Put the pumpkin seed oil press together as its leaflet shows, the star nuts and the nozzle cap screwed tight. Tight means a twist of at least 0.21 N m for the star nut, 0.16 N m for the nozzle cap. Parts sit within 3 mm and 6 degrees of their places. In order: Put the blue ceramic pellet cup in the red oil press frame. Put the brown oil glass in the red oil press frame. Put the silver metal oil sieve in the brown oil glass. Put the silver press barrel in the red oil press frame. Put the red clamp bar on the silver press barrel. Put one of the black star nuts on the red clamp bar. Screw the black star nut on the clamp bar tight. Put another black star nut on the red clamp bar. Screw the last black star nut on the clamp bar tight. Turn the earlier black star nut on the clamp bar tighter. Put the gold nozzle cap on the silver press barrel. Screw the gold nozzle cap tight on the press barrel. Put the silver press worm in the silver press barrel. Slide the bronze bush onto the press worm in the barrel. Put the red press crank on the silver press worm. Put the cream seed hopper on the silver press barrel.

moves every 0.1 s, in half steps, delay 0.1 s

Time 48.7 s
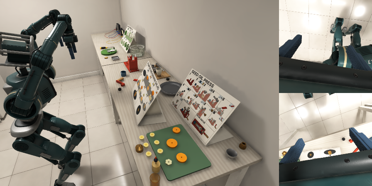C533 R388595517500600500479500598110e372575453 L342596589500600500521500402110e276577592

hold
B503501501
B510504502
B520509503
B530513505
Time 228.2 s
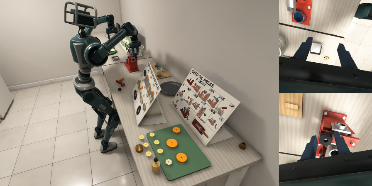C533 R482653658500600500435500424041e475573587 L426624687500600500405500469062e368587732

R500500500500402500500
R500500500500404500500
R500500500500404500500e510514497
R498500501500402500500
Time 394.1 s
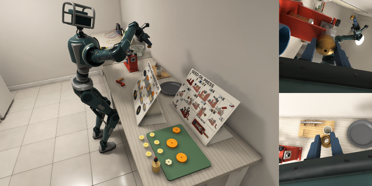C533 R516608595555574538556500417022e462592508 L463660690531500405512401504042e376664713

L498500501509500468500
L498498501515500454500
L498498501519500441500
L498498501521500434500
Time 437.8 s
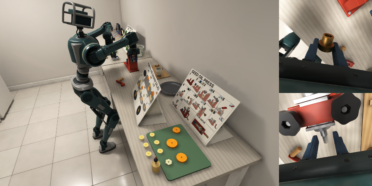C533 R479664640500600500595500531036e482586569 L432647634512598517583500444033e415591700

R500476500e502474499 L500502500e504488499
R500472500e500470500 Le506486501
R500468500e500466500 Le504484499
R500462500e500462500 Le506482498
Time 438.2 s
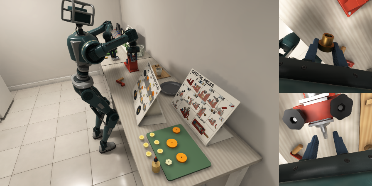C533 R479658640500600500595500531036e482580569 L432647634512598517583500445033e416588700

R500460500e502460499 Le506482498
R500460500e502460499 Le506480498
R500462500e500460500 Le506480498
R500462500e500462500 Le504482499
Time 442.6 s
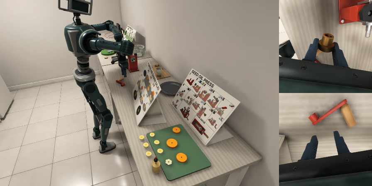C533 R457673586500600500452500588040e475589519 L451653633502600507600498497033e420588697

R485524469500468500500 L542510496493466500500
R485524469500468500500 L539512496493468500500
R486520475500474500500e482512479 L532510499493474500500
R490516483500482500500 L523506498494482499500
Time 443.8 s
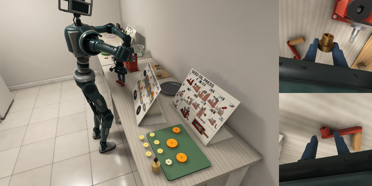C533 R453681576500600500426500567040e469594511 L467659631499600499595501531033e423594691

L544516489
L544516495499502498500
L543514501
L534510505500500497500
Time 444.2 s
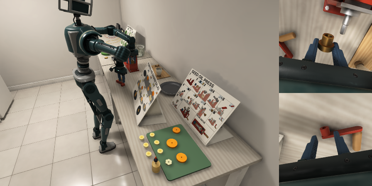C533 R453681576500600500426500567040e469594511 L477663629499600499595501530033e426597683

L522506506
L512504509
L502500509
hold
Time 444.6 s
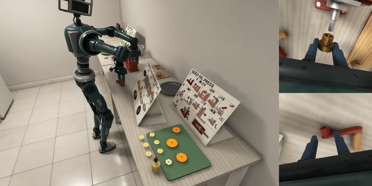C533 R453681576500600500426500567040e469594511 L482665630500600500595500530033e427598680

L501498502
hold
L500500500
hold
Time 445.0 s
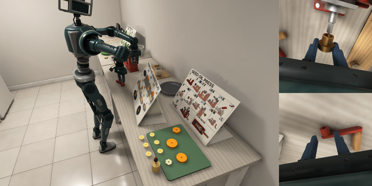C533 R453681576500600500426500567040e469594511 L482665631501600500595500530033e426598681

L498498504
L498498507498498501500
L498498507
L498500507500500500500
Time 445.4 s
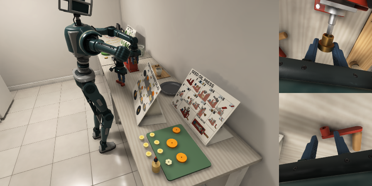C533 R453681576500600500426500567040e469594511 L482664632500600499595500531033e426598681

L498500507
L498498507
L499498506
L498500504
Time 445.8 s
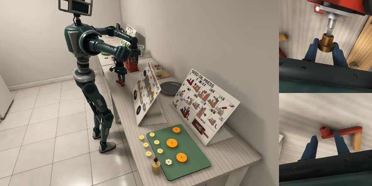C533 R453681576500600500426500567040e469594511 L482664633500600499595500531033e426598683

hold
hold
hold
L498500504
L496500508
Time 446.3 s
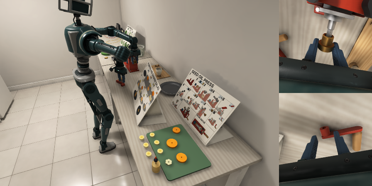C533 R453681576500600500426500567040e469594511 L481665634500600499595500531033e425598684

L496498511
L497498512
L497498510
L498498507e498492507
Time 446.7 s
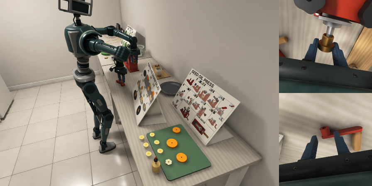C533 R453681576500600500426500567040e469594511 L480664636500600499595500531033e425598686

L499498506
L499500506
L498500507
hold
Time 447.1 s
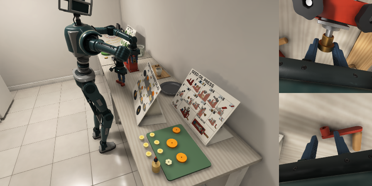C533 R453681576500600500426500567040e469593511 L480664637500600499595500531033e424597687

L500500503
hold
L500500500
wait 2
L498498504
L496498508
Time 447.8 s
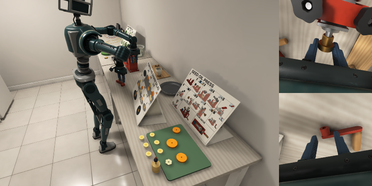C533 R453681576500600500426500567040e469593511 L480664638500600499595500531033e424597688

L497498510
L497500510
L497500510
L498500507
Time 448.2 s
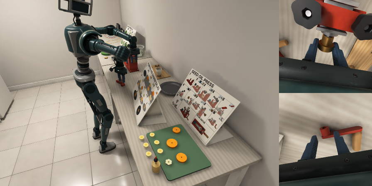C533 R453681576500600500426500567040e469593511 L479664640500600499595500531033e423597690

L498498504
L499498506
L499498506
L498500504
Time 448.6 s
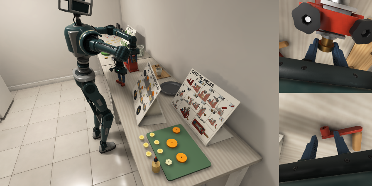C533 R453681576500600500426500567040e469593511 L479664641500600499595500531033e423597691

L498500504
hold
L500498500
hold
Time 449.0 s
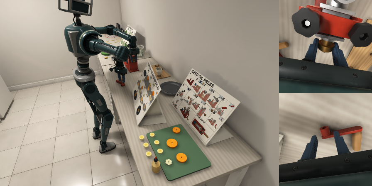C533 R453681576500600500426500567040e469593511 L479664642500600499595500531033e422597692

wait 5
L500498503
L498498507
L497498510
L497498510
L497498510
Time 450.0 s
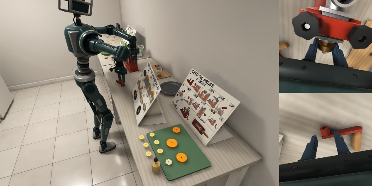C533 R453681576500600500426500567040e469593511 L478664643500600499595500531033e422597693

L497498510
L498498507
L498498507
L498498507
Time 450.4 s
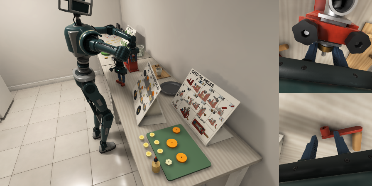C533 R453681576500600500426500567040e469593511 L478664645500600499595500531033e421597694

hold
L498498507
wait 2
L500498503
L502498499500500500517
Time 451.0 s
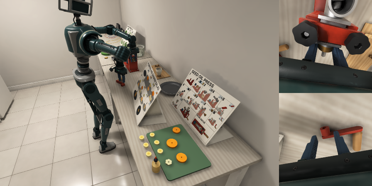C533 R453681576500600500426500567040e469593511 L478664645501600499595500531033e421597695

hold
hold
hold
L499498498
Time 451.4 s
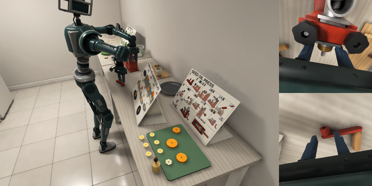C533 R453681577500600500426500567040e469593511 L478664645501600499595500531050e421597695

L499482498
L496462498
L495444496e501464504
L491432494500504500504
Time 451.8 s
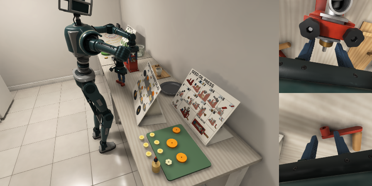C533 R453681576500600500426500567040e469593511 L477658645501600499595500531050e421595695

L476440491501512502500
L458456487501522502503
L444466485500528500500
L438472487503532500503
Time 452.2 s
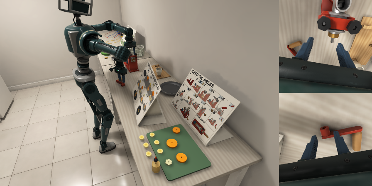C533 R453681576500600500426500567040e469594511 L470646642500600499598500519057e420587698

L436480491503534500500
L439484495501534502500e482484526
L440490507500534503500
L442494516501534502500
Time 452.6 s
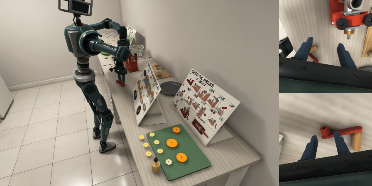C533 R453681576500600500426500567040e469594511 L456642641501600500600499493060e416584703

L443494520500534500500
L445492523498532501500
L444492525500532503500
L444492525501534502500
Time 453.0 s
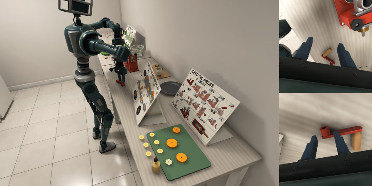C533 R453681576500600500426500567040e469594511 L444640645501600500595500467060e410583711

L445492523500534500500
L445492523500532500500
L456492521501526502500
L471494514501518502500
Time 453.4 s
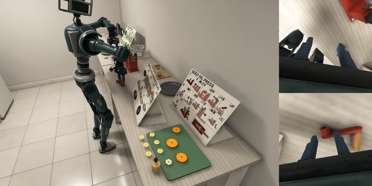C533 R453681576500600500426500567040e469594511 L433638650501600500585499447060e402583719

L486498508500510500500
hold
hold
hold
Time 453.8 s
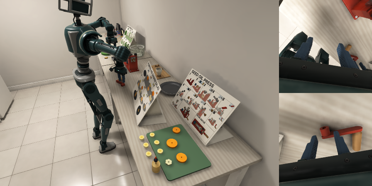C533 R453681576500600500426500567040e469594511 L429638652501600500579499439060e399583722

hold
hold
L500502500
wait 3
R500506500
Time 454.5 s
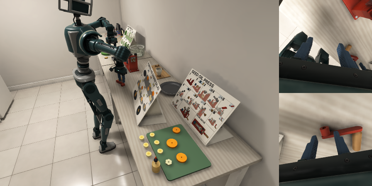C533 R453681576500600500426500567040e469594511 L429638652501600500580500439060e399583721

R499512498500500500503
R500518497e501514502
R502522499500500500496 Le500494500
R499524498e500518503
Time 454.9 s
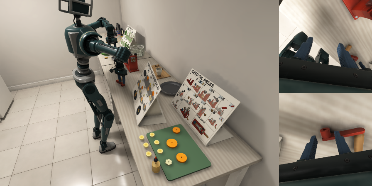C533 R453684576500600500426500567043e469595511 L429638652501600500580499439060e399584721

R500526497
R500526497e498522501
R501522502
R500518500500502500500e500516503
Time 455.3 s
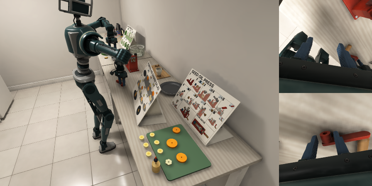C533 R453690576500600500426500567038e469598512 L429638652501600500580500439060e399583721

R500512500 Le500494500
R500508500e497506500
hold
hold
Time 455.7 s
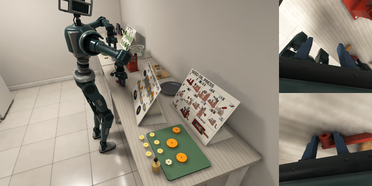C533 R453692576500600500426500567038e469601513 L429638652501600500580499440060e399582721

hold
R500498500500500500462
hold
hold
hold
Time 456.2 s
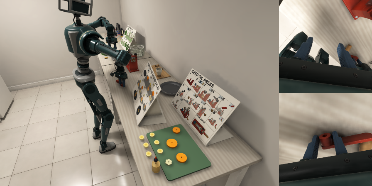C533 R453692576500600500426500567029e469601512 L429638652501600500580500439060e399582721

hold
hold
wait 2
R500484500
R502466503
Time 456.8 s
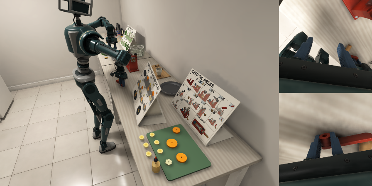C533 R453692576500600500426500567023e469601512 L429638652501600500580500439060e399582721

R504456509500506500500
R508458514500512500500
R506474511500510500500
R502490503
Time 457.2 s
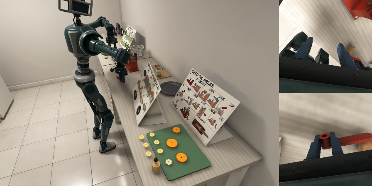C533 R454683578500600500430500571023e468598511 L429638652501600500580500439060e399582721

hold
R500500500
R500500503500502500500
R508490514500514500500
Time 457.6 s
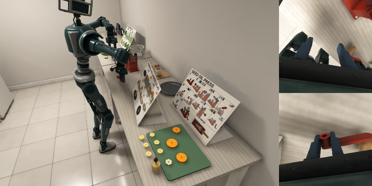C533 R454682578500600500431500572023e468598511 L429638652501600500580500439060e399582721

R515482526500526500500
R517480532500532500500
R515480531500532500500
R517480530501532502500
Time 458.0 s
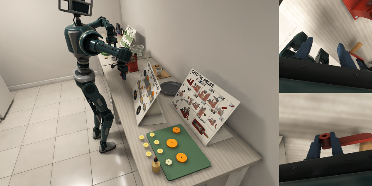C533 R457679584500600499446501584023e471598515 L429638652501600500580500439060e399582721

R518480531503532500500
R518480531502532499500
R517480530500532500500
R516480528500532500500
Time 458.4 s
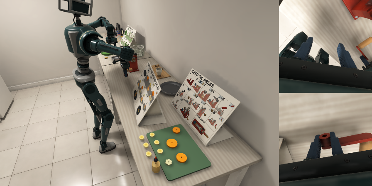C533 R460675589500600500466500594023e475597520 L429638652501600500580500439060e399582721

R517480530500534500500
R517480530500532500500
R518480531502532499500e515488526
R515480531502532499500
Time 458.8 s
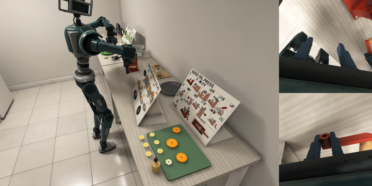C533 R464670596499600499491501600023e478597525 L429638652501600500580500439060e399582721

R516482528500532500500
R516486528500532500500
R514492529502532499500
R513496528502532499500
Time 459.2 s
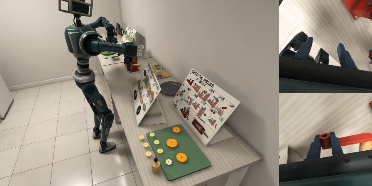C533 R468666603500600500520500598023e481595531 L429638652501600500580500439060e398582721

R513496528500532500500
R513496528500532500500
R513496528500532500500
R514494529502532499500
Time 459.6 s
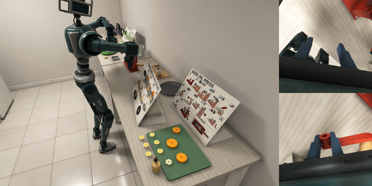C533 R471666609500600500543501590023e483596537 L429638652501600500580500439060e398582721

R514494529502532499500
R513496528500532500500
R513496528500532500500
R513494528502532499500
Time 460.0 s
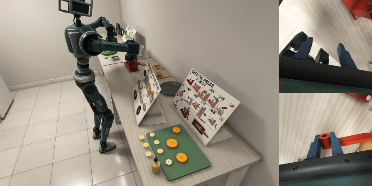C533 R474665616499600500565501576023e485596542 L429638652501600500580500439060e398582721

R513494528502532499500
R513494528500532500500
R513494528500532500500
R513496528502532499500
